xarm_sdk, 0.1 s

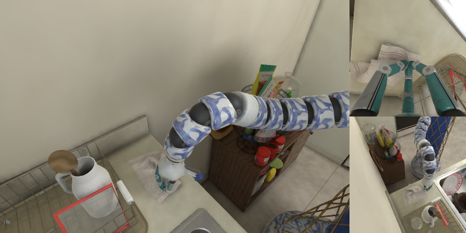R 833 87 956, 24 8 -97, 66 72 23, 0, tips 0 -9 148, 4 5 147, -6 6 148. Camera 732 442 1573, 12 -76 -64, -99 -12 -4
arm.set_servo_cartesian([833.5, 86.6, 955.7, 166.8, 7.0, 136.1])
arm.set_gripper_position(0)
arm.move_thumb(0.0, -8.7, 148.0)
arm.move_index(4.0, 4.6, 147.1)
arm.move_middle(-5.5, 5.9, 148.0)

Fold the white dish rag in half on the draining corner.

arm.set_servo_cartesian([839.0, 93.4, 941.8, 166.7, 7.2, 136.0])
arm.set_gripper_position(249)
arm.move_thumb(0.0, 22.7, 126.3)
arm.move_index(-28.2, -16.1, 115.0)
arm.move_middle(27.4, -16.2, 115.2)
